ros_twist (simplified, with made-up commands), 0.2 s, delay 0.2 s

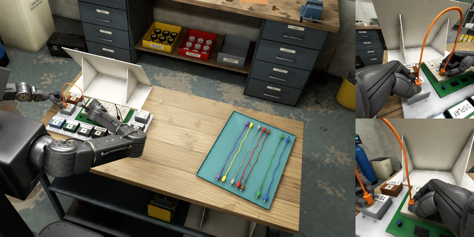R 556 41 52, 2 69 -73, 100 -1 3, 0, tips 13 31 104, 13 49 105, 6 37 52, -8 36 47, -18 35 43. L 528 152 65, -3 -67 -74, -100 0 4, 0, tips 14 -32 104, 13 -50 105, 6 -38 53, -9 -36 47, -19 -35 43. Base. Camera -352 -693 1214, 65 18 -74, 32 -95 5

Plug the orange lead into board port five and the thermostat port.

right_twist: {linear: {x: 0.000, y: 0.000, z: 0.000}, angular: {x: 0.00, y: 0.00, z: 0.00}}
right_gripper: {position: 0.000}
right_thumb: {thumb_x: 0.000, thumb_y: 0.000, thumb_z: 0.000}
right_index: {index_x: 0.000, index_y: 0.000, index_z: 0.000}
right_middle: {middle_x: 0.000, middle_y: 0.000, middle_z: 0.000}
right_ring: {ring_x: 0.000, ring_y: 0.000, ring_z: 0.000}
right_little: {little_x: 0.000, little_y: 0.000, little_z: 0.000}
left_twist: {linear: {x: 0.000, y: 0.000, z: 0.000}, angular: {x: 0.00, y: 0.00, z: 0.00}}
left_gripper: {position: 0.000}
left_thumb: {thumb_x: 0.000, thumb_y: 0.000, thumb_z: 0.000}
left_index: {index_x: 0.001, index_y: 0.005, index_z: -0.002}
left_middle: {middle_x: 0.000, middle_y: 0.000, middle_z: 0.000}
left_ring: {ring_x: 0.000, ring_y: 0.000, ring_z: 0.000}
left_little: {little_x: 0.000, little_y: 0.000, little_z: 0.000}
cmd_vel: {linear: {x: 0.000, y: 0.000}, angular: {z: 0.00}}
